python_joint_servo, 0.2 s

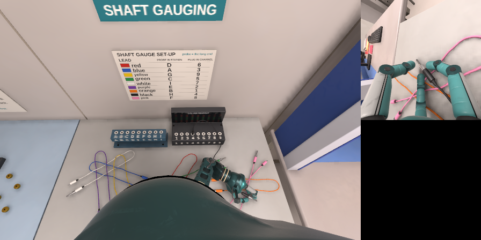R joints 37 15 37 -89 -93 -52, 183 -358 881, -50 -59 -63, 41 48 -77, 27, tips 0 -23 153, 19 11 152, -18 10 152. Torso joints 845. Base. Camera 99 -13 1728, 55 -11 -83, -20 -98 0
arm.servo_j([0.648, 0.268, 0.644, -1.549, -1.617, -0.912])
arm.gripper.move(0.027)
arm.move_thumb(0.000, -0.023, 0.153)
arm.move_index(0.019, 0.011, 0.152)
arm.move_middle(-0.018, 0.010, 0.152)
torso.move(0.845)
base.move(0.000, 0.000, 0.000)

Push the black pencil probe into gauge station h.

arm.servo_j([0.618, 0.287, 0.596, -1.524, -1.635, -0.887])
arm.gripper.move(0.030)
arm.move_index(0.020, 0.011, 0.153)
arm.move_middle(-0.021, 0.012, 0.152)
